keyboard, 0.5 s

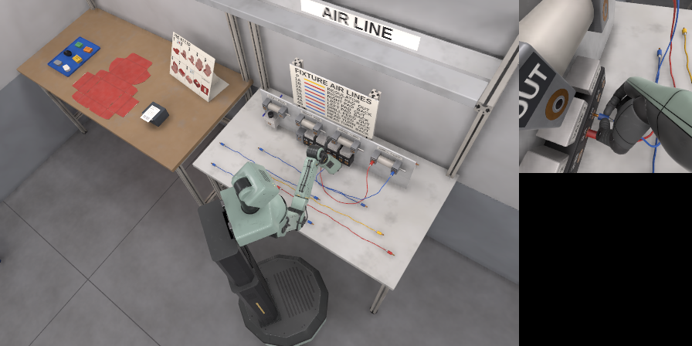R 117 1878 1135, -4 79 61, 69 47 -56, 1, tips 23 41 129, 25 67 131, 8 54 75, -13 52 67. Base. Camera 1925, -13 86 50, 99 15 0

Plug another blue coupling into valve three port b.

> d1 w2 x1 thumb 0 1 -1 index 1 -2 -1
